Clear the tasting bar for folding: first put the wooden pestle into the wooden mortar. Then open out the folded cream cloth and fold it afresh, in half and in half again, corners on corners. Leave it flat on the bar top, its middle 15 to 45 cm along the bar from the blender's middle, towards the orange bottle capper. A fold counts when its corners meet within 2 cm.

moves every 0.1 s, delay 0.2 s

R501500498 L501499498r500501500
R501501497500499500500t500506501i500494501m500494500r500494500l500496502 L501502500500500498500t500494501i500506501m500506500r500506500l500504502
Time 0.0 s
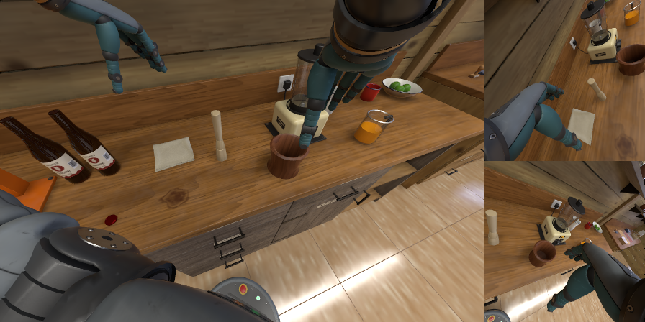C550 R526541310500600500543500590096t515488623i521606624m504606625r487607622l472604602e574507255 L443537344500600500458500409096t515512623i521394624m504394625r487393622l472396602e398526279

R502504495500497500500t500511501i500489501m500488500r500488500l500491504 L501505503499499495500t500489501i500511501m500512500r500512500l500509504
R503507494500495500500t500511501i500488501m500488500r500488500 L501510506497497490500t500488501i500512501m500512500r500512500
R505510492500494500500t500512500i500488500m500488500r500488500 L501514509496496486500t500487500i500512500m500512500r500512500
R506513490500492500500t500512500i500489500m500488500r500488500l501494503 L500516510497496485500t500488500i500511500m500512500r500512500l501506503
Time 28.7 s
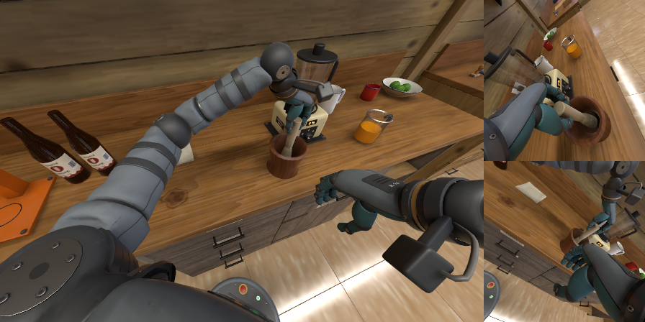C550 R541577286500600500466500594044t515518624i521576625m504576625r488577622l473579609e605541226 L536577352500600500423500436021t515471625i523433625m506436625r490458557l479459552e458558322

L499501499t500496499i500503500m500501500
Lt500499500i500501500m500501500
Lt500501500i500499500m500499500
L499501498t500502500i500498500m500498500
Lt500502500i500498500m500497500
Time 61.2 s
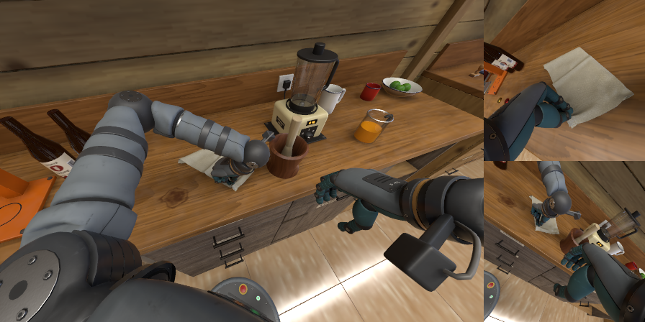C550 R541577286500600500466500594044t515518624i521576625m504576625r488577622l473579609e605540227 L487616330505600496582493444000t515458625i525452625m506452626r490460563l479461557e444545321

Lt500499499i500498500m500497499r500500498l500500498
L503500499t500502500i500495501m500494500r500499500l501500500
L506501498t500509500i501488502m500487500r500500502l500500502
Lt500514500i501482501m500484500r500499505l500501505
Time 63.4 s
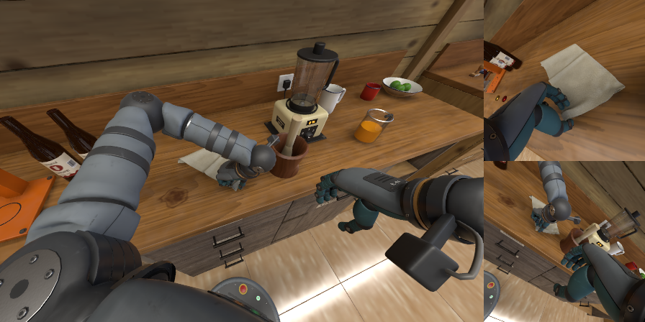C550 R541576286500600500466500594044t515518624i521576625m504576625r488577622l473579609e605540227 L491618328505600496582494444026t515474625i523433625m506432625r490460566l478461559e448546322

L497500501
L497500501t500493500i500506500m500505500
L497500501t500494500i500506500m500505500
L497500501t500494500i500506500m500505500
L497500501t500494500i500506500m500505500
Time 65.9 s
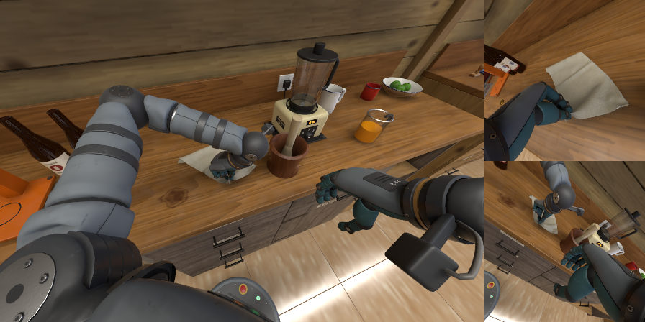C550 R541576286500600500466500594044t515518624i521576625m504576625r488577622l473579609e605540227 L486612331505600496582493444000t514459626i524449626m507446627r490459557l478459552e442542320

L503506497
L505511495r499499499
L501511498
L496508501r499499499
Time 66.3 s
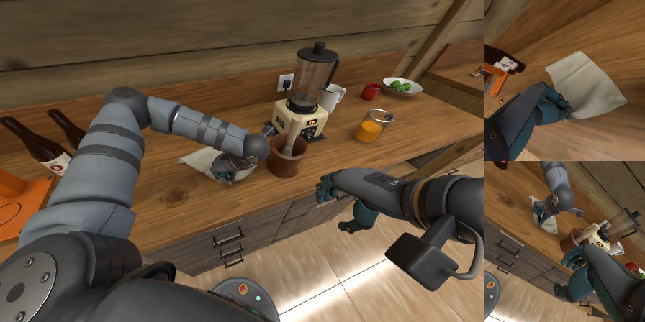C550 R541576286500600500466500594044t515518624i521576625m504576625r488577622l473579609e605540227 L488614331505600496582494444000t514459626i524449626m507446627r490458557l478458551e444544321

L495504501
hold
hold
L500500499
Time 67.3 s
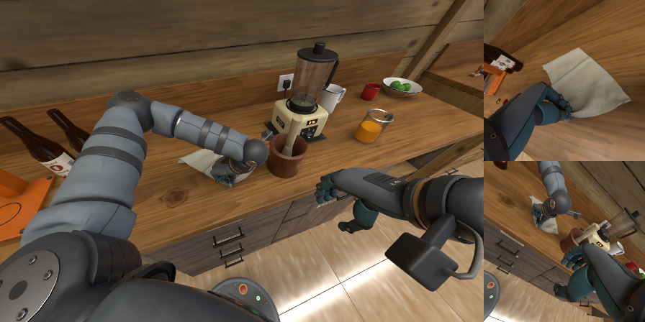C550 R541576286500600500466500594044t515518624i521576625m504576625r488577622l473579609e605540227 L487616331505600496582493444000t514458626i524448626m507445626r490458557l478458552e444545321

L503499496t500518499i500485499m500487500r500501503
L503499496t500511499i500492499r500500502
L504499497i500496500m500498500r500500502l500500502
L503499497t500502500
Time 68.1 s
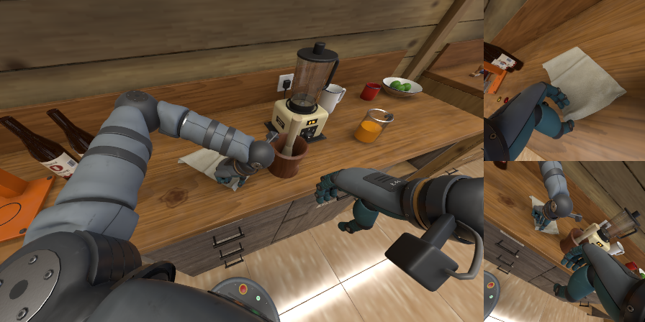C550 R541576286500600500466500594044t515518624i521576625m504576625r488577622l473579609e605540227 L490616329505600496582493444031t515477624i524430626m506430625r490459566l478460559e446545321

hold
L499500499500501500500t500503500i500497500m500497500
L497500500499504499500t500505500i500494500m500495500
L495499500498506497500i500495500m500495500
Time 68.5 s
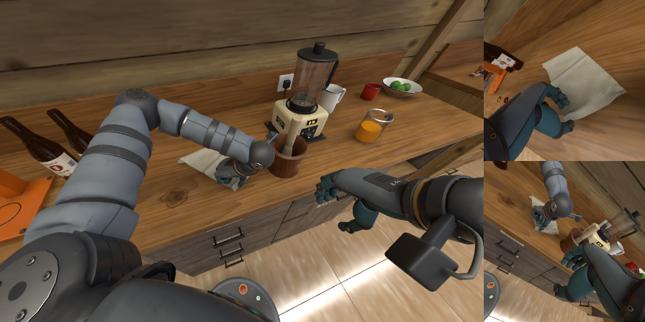C550 R541576286500600500466500594044t515518624i521576625m504576625r488577622l473579609e605540227 L490616329505600496582493443032t515477624i524430626m506430625r490460566l479461559e447544321

L493499500498507497500
L493500501498508497500
L494501501498508498500
L496501500499506498500
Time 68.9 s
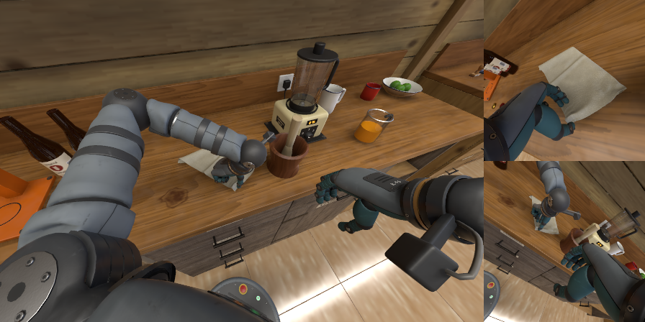C550 R541576286500600500466500594044t515518624i521576625m504576625r488577622l473579609e605540227 L488616329509599492575488435041t515481624i524425626m507425625r490460566l479461559e440544320

L498503499499503499500
L499505499
hold
hold
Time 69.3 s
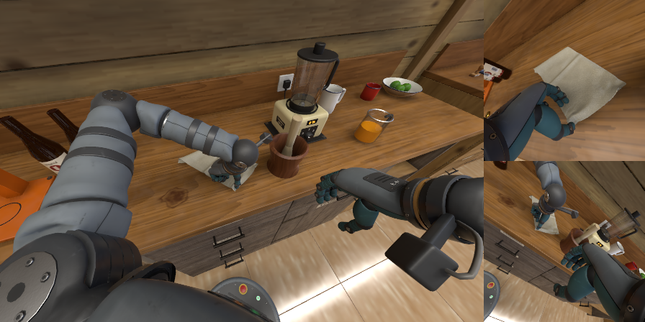C550 R541576286500600500466500594044t515518624i521576625m504576625r488577622l473579609e605540227 L487618329510599490571486431041t515481624i524425626m507425625r490460566l479461559e438544319

hold
L498500500500500499500t500495500i500506500m500505500
L497500502499500498500m500510500
L497500502498500497500t500495500i500506500m500505500
L497499501498500497500t500496500i500505500m500505500
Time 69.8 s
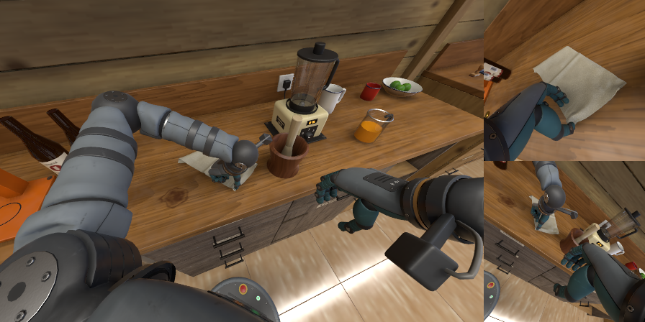C550 R541576286500600500466500594044t515518624i521576625m504576625r488577622l473579609e605540227 L486618330510599490571485431036t515479624i524428626m506427625r490460566l479461559e436545319

L497499501498500498500t500496500i500504500
L497500502497500497500
L497500502497500496500i500502500
L497499502497500497500t500494499i499504499m500503499r500500498l500500499
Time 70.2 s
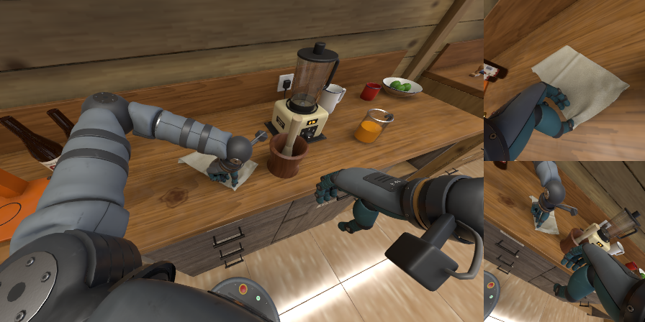C550 R541576286500600500466500594044t515518624i521576625m504576625r488577622l473579609e605540227 L486618331514598486570480432025t515474624i524434626m506434625r490460566l479461559e432545318

L498499501498500498500t501490497i499506498m500505498r500500497l500500497
Lt500492498l501500497
Lt499503501i501497501m500498501r500500501l500500501
Ll500500502
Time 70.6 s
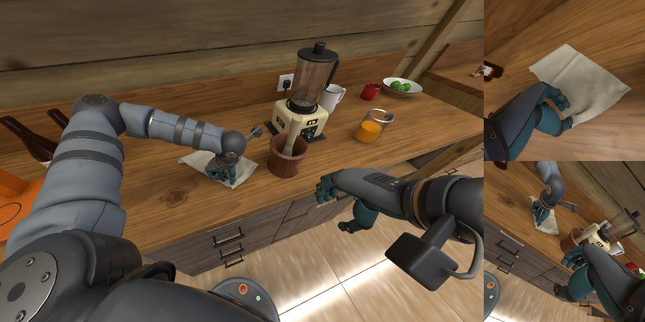C550 R541576286500600500466500594044t515518624i521576625m504576625r488577622l473579609e605540227 L485617332518597483570475433013t516467623i523439624m506438624r490460564l479461557e430545317

hold
Li500498500l500500501
hold
Lt500495500i500506500m500505500
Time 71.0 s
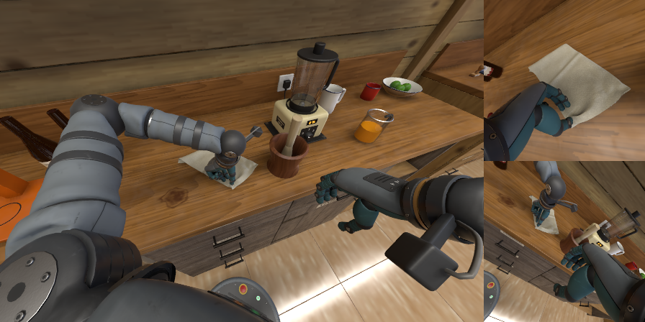C550 R541576286500600500466500594044t515518624i521576625m504576625r488577622l473579609e605540227 L485618332518597483569475433021t515471624i524435625m506435625r490460566l479461559e430545317

L501500498499500500500i500505500
L501500497498500499500i500505500m500505500
L501500497498500497500t500496500i500506500m500505500
L501500497497500496500t500496500m500505500
L501500497495500495500t500496500i500506500m500505500
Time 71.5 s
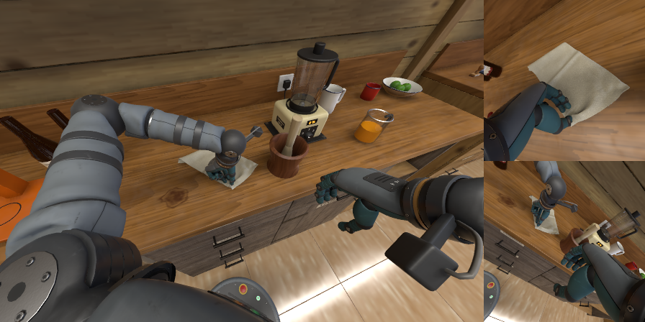C550 R541576286500600500466500594044t515518624i521576625m504576625r488577622l473579609e605540227 L485618331520596480569472433010t515466624i524441626m507441625r490460566l478461559e429545317

L501500498493500493500t500496500i500506500m500505500
L500501499491500491500t500496500i500506500m500505500
L500501499492500492500t500496500i499507499m500505500
Lt500495500m500505500
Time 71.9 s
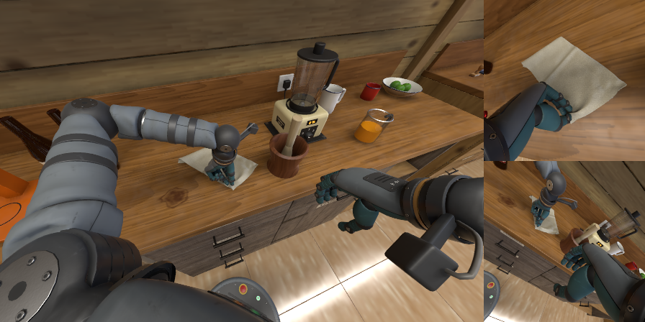C550 R541576286500600500466500594044t515518624i521576625m504576625r488577622l473579609e605540227 L486618330530591471565458437000t515461624i524448626m507448625r490460566l478461559e425546315

Lt500494500m500505500
Lt500493499
Lt500492499
Lt501492497m499506497
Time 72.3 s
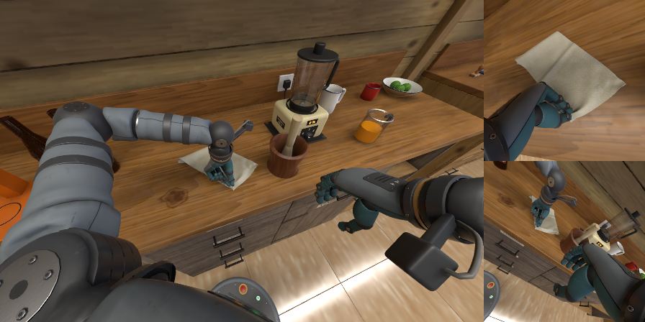C550 R541576286500600500466500594044t515518624i521576625m504576625r488577622l473579609e605540227 L486618330533589467564454439000t515460626i524452625m507450627r490460566l478461559e423547314

Lt501488496i499504499m499508496r500499498l500500498
L499499499500500499500t502483494i498507497m498510494r500500497l501500497
Lm499507496
L500500499t501485495r500500497l501499497
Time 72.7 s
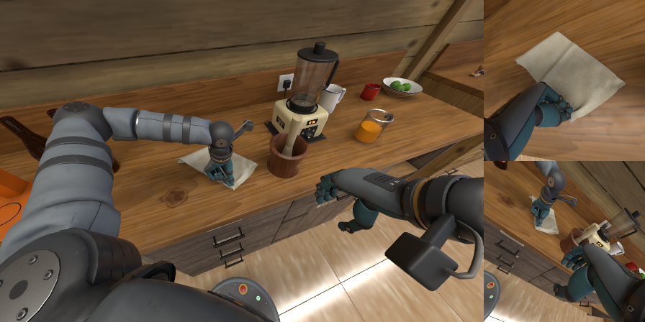C550 R541576286500600500466500594044t515518624i521576625m504576625r488577622l473579609e605540227 L486618330533588468564453438000t515458625i524453625m507452626r490460564l478461558e423547314

Li498505498r500500497
L500496499l500499498
L500490498r500500497l500500498
L498484500l500500498
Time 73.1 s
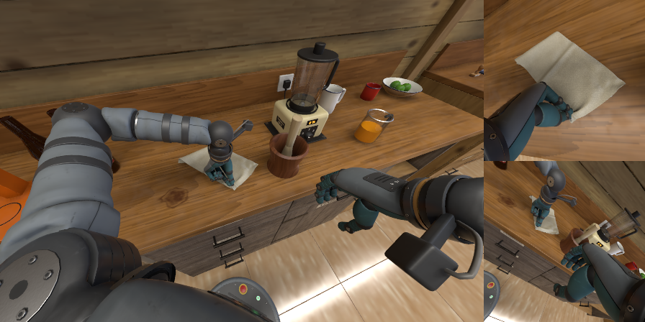C550 R541576286500600500466500594044t515518624i521576625m504576625r488577622l473579609e605540227 L486617330534588467563453439000t515459625i524454624m508453626r490460561l479460555e423547313

L495481504r500499497l500499498
L495485504l500499498
hold
Lt500498499i500496501m499497499r500499501l500500501
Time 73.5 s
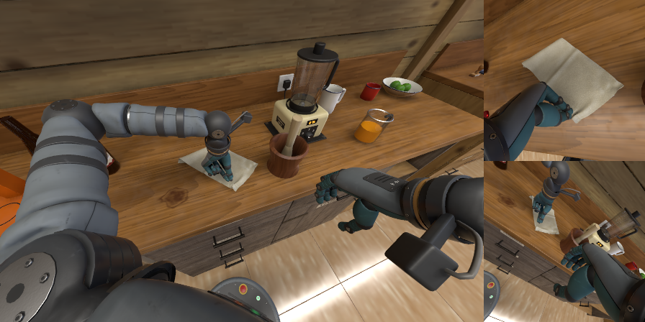C550 R541576286500600500466500594044t515518624i521576625m504576625r488577622l473579609e605540227 L485610331534588468563453438000t515459625i524454624m508453626r490459557l478459552e421545312

Lr500500504l501501504
Lr500500506l501501505
Lr500501506l501501505
Lt501496498
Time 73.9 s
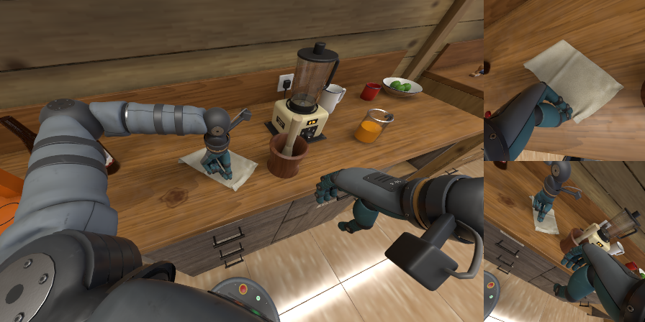C550 R541576286500600500466500594044t515518624i521576625m504576625r488577622l473579609e605540227 L485610331534588467563453439000t514459625i523452625m507449625r490459562l479460556e421545312

Lm500501500
Ll500500501
Lt501495499i501498500m500502500
Lr500500499l500500499
Lt501496499l500500499
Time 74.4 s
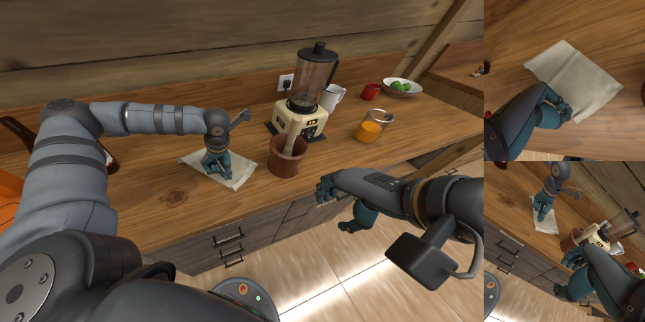C550 R541576286500600500466500594044t515518624i521576625m504576625r488577622l473579609e605540227 L485610331534588467563453438000t514459625i524452625m507450626r490460564l479460558e421545312

Lt500497499i501497501m499500500
Lt500498499r500500501l500500501
Lt500497499m500500499
Lt500497499i500499500m500501499
Lt500496499
Lr500500499
Ll500500499
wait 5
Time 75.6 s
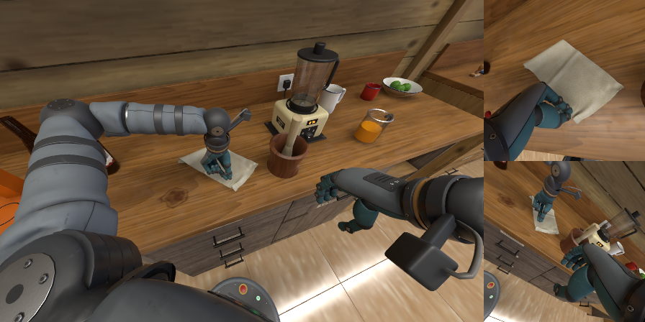C550 R541576286500600500466500594044t515518624i521576625m504576625r488577622l473579609e605540227 L485610331534588467563453438000t514459625i523452625m506450625r490460564l479460558e421545312

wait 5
L501500498502500503500t500498499i501495501m500499500
L502500496505499505500t500505499i502490501m500493500r500500501l500500501
L505501495508499507500t500513500i502483501m500486501r500500502
L506502494509499509500t500516500i500488499m500485500l500500502
L506503494509498511500t500511500i500488500e529495512
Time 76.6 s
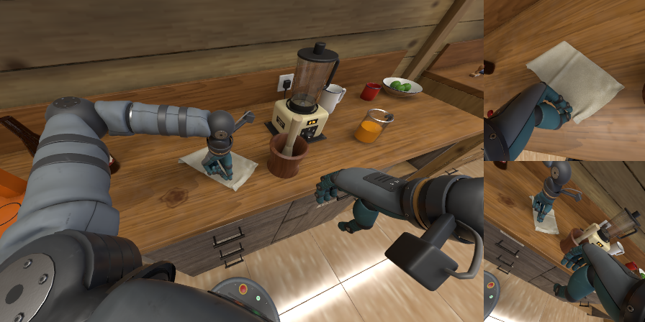C550 R541576286500600500466500594044t515518624i521576625m504576625r488577622l473579609e605540227 L486611331528592474567462436005t514463624i525444626m506443625r490460565l478460558e425544314

L506503493510498511500i499494500e531493511
L506503493510499511500t501501500e533496510
L506503493510499511500e533499509
L505503494508498508500e527503507
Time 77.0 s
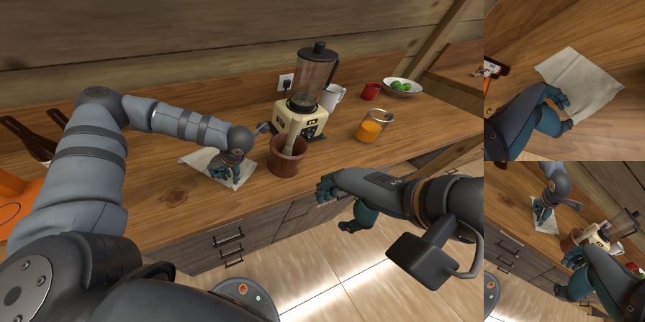C550 R541576286500600500466500594044t515518624i521576625m504576625r488577622l473579609e605540227 L488612329512599489573483434026t514474624i524433626m506433625r490460566l478460560e437541319

L503502496506499506500e521503504
L501501498
hold
L499500499500500500500
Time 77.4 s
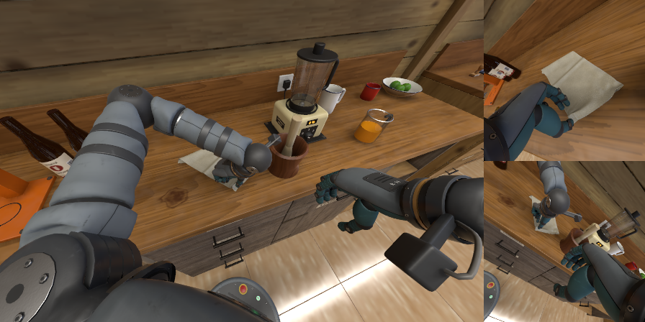C550 R541576286500600500466500594044t515518624i521576625m504576625r488577622l473579609e605540227 L489613328503600498575497434026t515474624i524433626m506433625r490460566l478460560e446542321

hold
hold
L500503499
L500507499
L499509499
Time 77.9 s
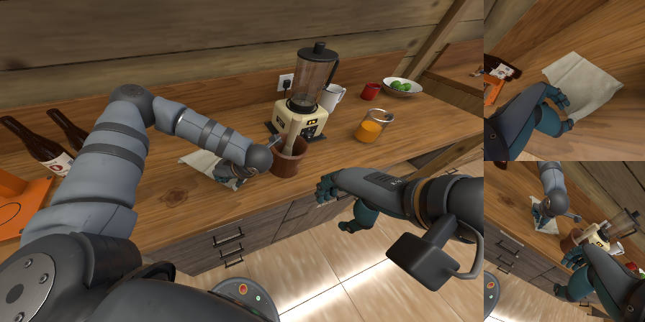C550 R541576286500600500466500594044t515518624i521576625m504576625r488577622l473579609e605540227 L489614328503600498575497434026t515474624i524433626m506433625r490460566l478460560e446542321

L499508499
L499505499
hold
hold
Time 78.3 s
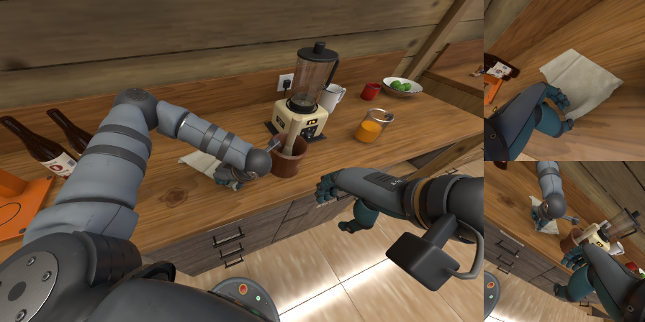C550 R541576286500600500466500594044t515518624i521576625m504576625r488577622l473579609e605540227 L489617328503600498575496434026t515474624i524433626m506433625r490460566l478460560e447544321

hold
Lt500495500i500506500m500505500
hold
Lt500495500i500506500m500505500
Lt500496500i500506500m500505500
Lt500496500i500506500m500505500
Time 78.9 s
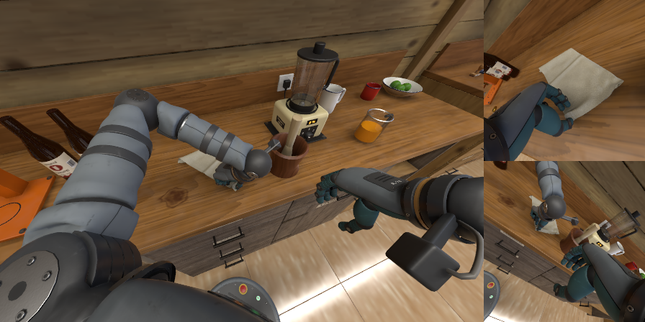C550 R541576286500600500466500594044t515518624i521576625m504576625r488577622l473579609e605540227 L489617328503600498575497434017t515470624i524438626m506437625r490460566l478460560e446544321

Lt500496500i500507499m500505500
Lt500496500i500507499m500505500
Lt500496500i500506500m500505500
Lt500496500i500505500m500505500
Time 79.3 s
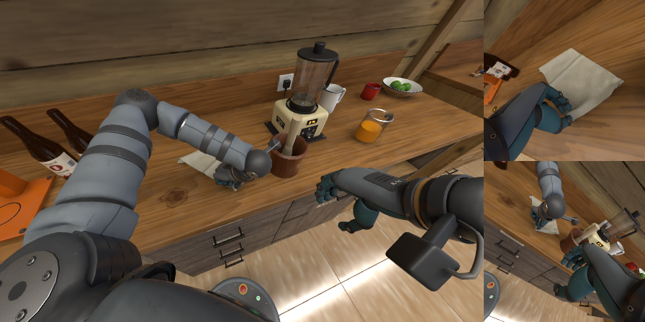C550 R541576286500600500466500594044t515518624i521576625m504576625r488577622l473579609e605540227 L489617328503600498575497434006t515465624i524445625m506443625r490460566l478460560e446544321

Lt500495500i499505499m500505500
Lt500495500i499504499m500505500
Lt500495500m500505500
Lt500494499
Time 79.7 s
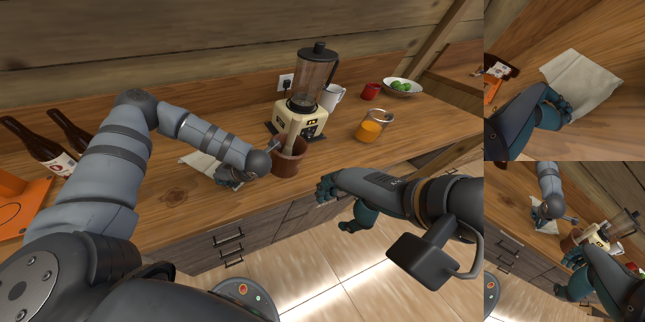C550 R541576286500600500466500594044t515518624i521576625m504576625r488577622l473579609e605540227 L489617328503600498575497434000t515461625i524451625m506449626r490460566l478460560e446544321

Lt500493499
Lt500494499
Lt501493498i499503499m500504498r500500499l501500499
Lt501489496i498506498m499507497r500500497l501500497
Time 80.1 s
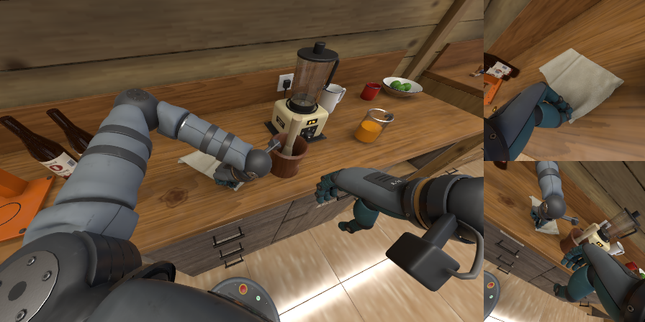C550 R541576286500600500466500594044t515518624i521576625m504576625r488577622l473579609e605540227 L489617328503600498575497434000t515459625i524451625m506451627r490460566l478460560e446544321

Lt502486495i498507498m499508496
Lm499507496r500500497
Lt501487495r500500497l500500498
Ll500500498
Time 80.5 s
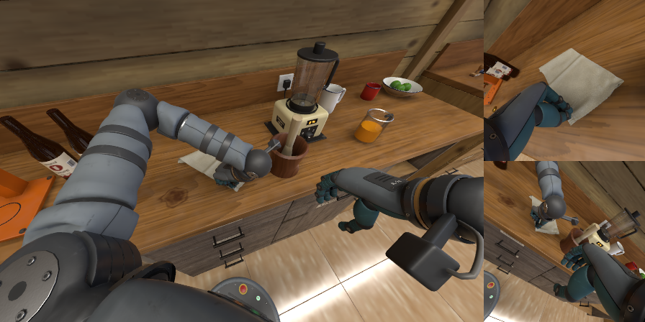C550 R541576286500600500466500594044t515518624i521576625m504576625r488577622l473579609e605540227 L489617328503600498575497434000t515458625i524452625m506453626r491460563l479460557e446544321

Lr500500497l500500498
Lr500500497l500499498
L500496499t501490496i498503499m500503497r499500498l500500499
L500490499t500502499i501493501m501492500r500500502l500500502
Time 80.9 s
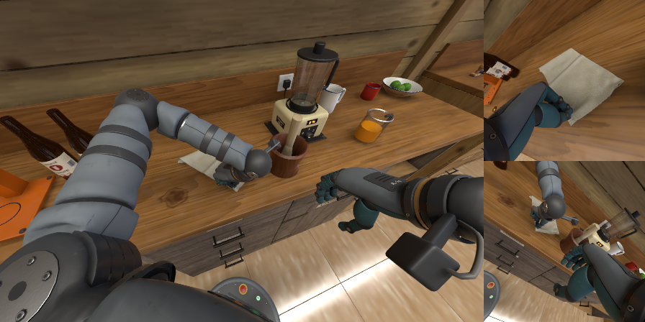C550 R541576286500600500466500594044t515518624i521576625m504576625r488577622l473579609e605540227 L489617327503600498575497434000t515458625i524453625m506453626r491460559l479460554e446544321

L499489499t500514500i501480501m501480500r499499505l501502503
L499494499t500517500i502478501m501478500r500499505l500501505
Lt500517500i499486499m499483500r500500504
Li499490499r500500502l500500502
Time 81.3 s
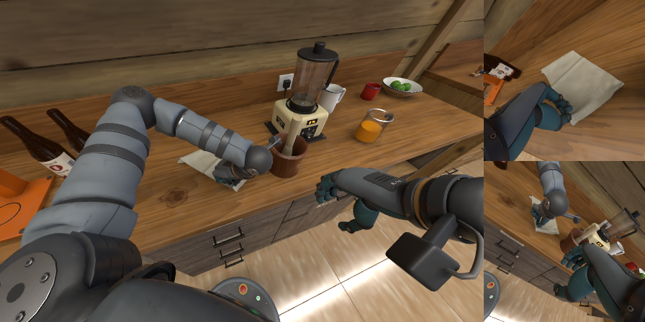C550 R541576286500600500466500594044t515518624i521576625m504576625r488577622l473579609e605540227 L489614327503600498575497434017t515469625i525438626m507436625r490460563l479461557e446543321

Lt500505500m499497500r500500502
hold
hold
hold
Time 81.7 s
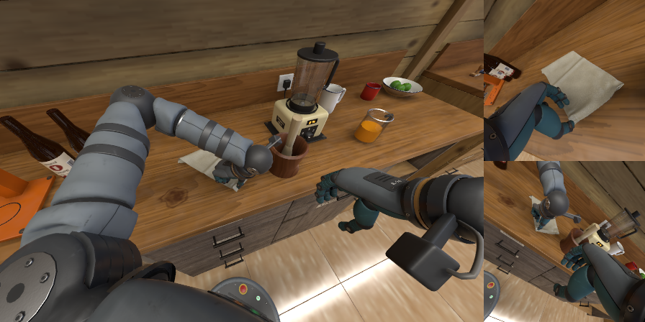C550 R541576286500600500466500594044t515518624i521576625m504576625r488577622l473579609e605540227 L489614328503600498575497434036t515479624i524428625m506428625r490460566l479461559e446543321

hold
Lt500501500i500498500
Lt500508501i498490502m499508496
Lt500520502i496481502m499525477
Lt500528499i494476499m500526462
Lt500525497i494479497m501516461
Li495485497m501505476
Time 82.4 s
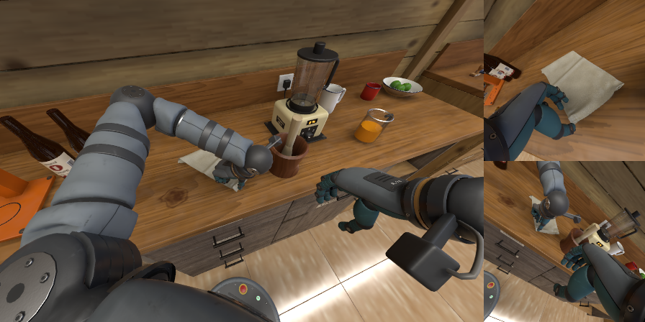C550 R541576286500600500466500594044t515518624i521576625m504576625r488577622l473579609e605540227 L489614327503600498575497434052t515498626i520409627m505451603r490460566l479461559e446543321

Lm501502490
Lm500501494
Lm500500495
L497498501t500490501i499505501
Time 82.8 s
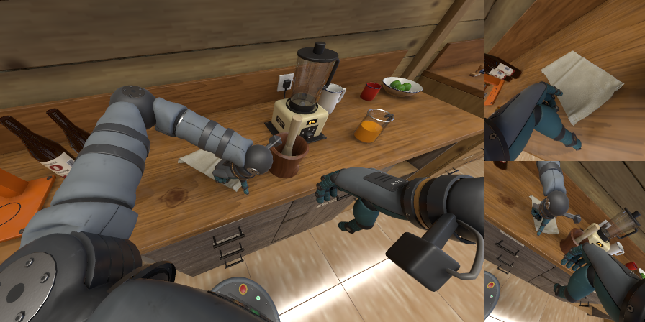C550 R541576286500600500466500594044t515518624i521576625m504576625r488577622l473579609e605540227 L489614327503600498575497434071t515512623i515395624m506457579r490460566l479461559e446543321

L493496503501500499500t500485501i499511501
L487495505503501497500t500485501i500512501
L481493506504502496500t500488500i500508499
L477491508505503495500t500487500i500509499
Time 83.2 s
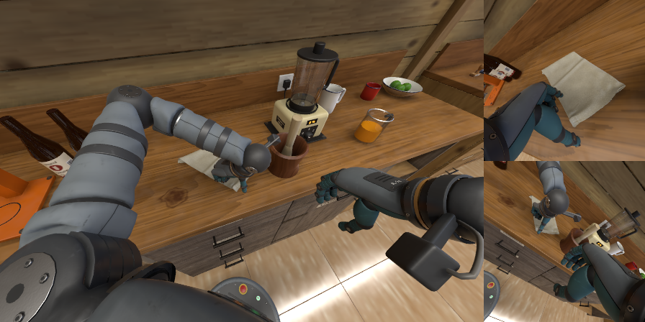C550 R541576286500600500466500594044t515518624i521576625m504576625r488577622l473579609e605540227 L486613329505600500574496433052t515499624i515407626m506456574r490460566l479461559e441542320

L474490510505503495500t500486500i500511500
L473490511506503495500t500488500i500513500e461497483
L472490511506503494500t500490500i500512500
L472493510506503494500t500492500i500512500
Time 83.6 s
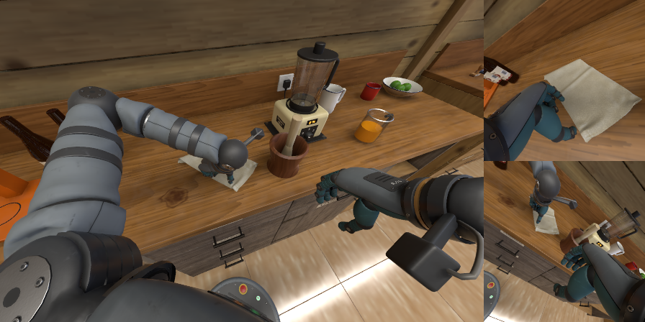C550 R541576286500600500466500594044t515518624i521576625m504576625r488577622l473579609e605540227 L477609333511599506572496430033t515485624i515417625m506456574r490460566l479461559e425541314

L471497510506502495500t500492500i500512500
L471499511506502495500t500491500i500512500
L471501510506503494500t500499500i500503500
L471502510506503494500t501494498i501507498m500500499r500500499l500499499
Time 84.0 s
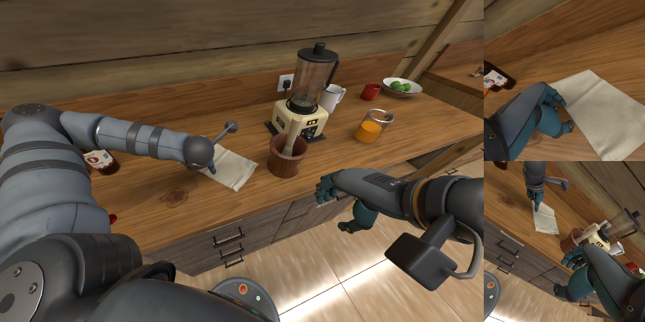C550 R541576286500600500466500594044t515518624i521576625m504576625r488577622l473579609e606540227 L464607339522596515568496427013t515473625i515434626m506456574r490460566l479461559e407546301

L470502510506503495500t500497500i500503500m500500501r500501500l500500501
L470502510506503495500t500498500i500503500m500500501r499500500l500500501
L471502510506503494500t500496499i500505499m500500499r500500499l501500499
L471502510506502494500t500498500i500499500m500500499r500499500l501500500e487516461
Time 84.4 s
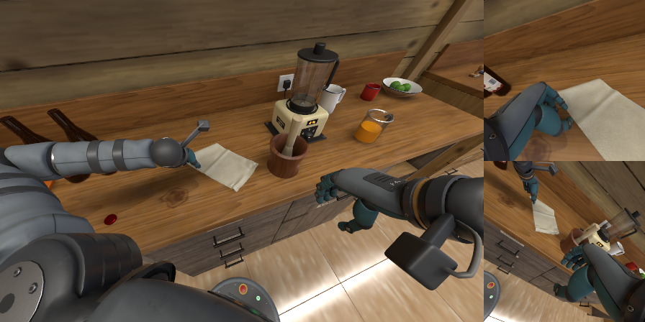C550 R541576286500600500466500594044t515518624i521576625m504576625r488577622l473579609e606540227 L453608344530593521564497423006t515469624i515439625m506456574r490460566l478461559e394553282

L471501510506502494500t500498499i500503499
L471501510506503494500t500501501i500497501m500500501r500500501l500500501
L471502510506503495500t500500501i500501500
L474503510506503495500t500496499i500504499m500500499r500500498l500500498
